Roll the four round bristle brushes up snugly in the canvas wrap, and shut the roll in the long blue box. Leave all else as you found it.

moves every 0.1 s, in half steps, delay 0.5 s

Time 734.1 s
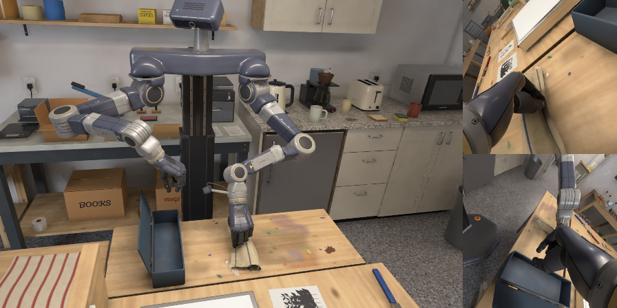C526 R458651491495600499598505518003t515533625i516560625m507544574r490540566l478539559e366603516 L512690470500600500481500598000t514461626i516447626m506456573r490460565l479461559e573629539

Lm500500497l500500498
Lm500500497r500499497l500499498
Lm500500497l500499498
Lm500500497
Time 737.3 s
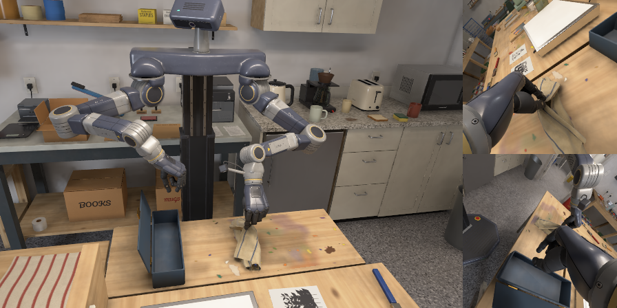C526 R458651491495600499598505518003t515533625i516560625m507544574r490540566l478539559e366603516 L523671472491600498481500598000t512460626i520448626m506455563r490457556l478458551e585622548

L543522509498500513500
L538526507498500513500
L534530509498500513500e505496531
L530530509498500510500e506494524
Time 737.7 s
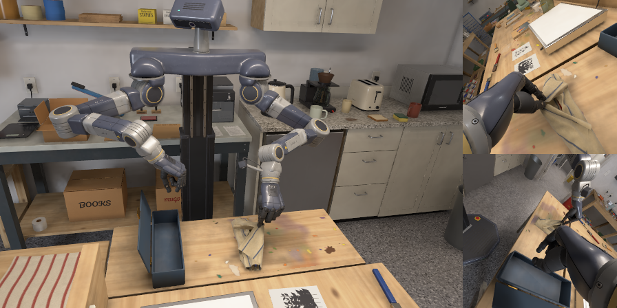C526 R458651491495600499598505518003t515533625i516560625m507544574r490540566l478539559e366603516 L535671474480598496481500598000t512460626i520448626m506455563r490457556l478458551e593621565

L524530508498500505500e503496514
L519530506499500503500
L516528505
L514524504
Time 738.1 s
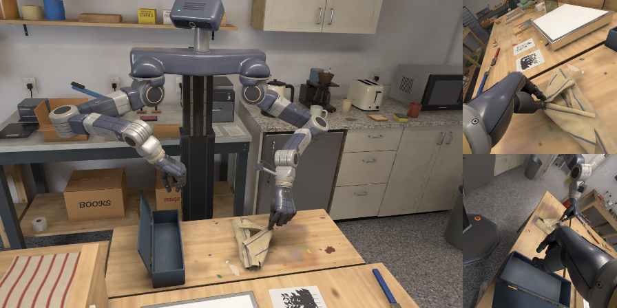C526 R458651491495600499598505518003t515533625i516560625m507544574r490540566l478539559e366603516 L543676476472596495481500598000t512460626i520448626m506455563r490457556l478458551e594622572

L508514503
hold
L499500503
hold
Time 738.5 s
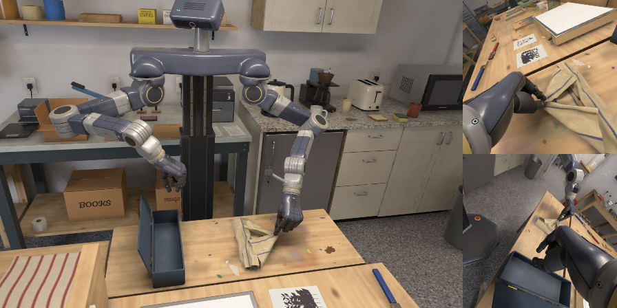C526 R458651491495600499598505518003t515533625i516560625m507544574r490540566l478539559e366603516 L549683477467594494481500598000t512460626i520448626m506455563r490457556l478458551e594621576

hold
hold
hold
hold
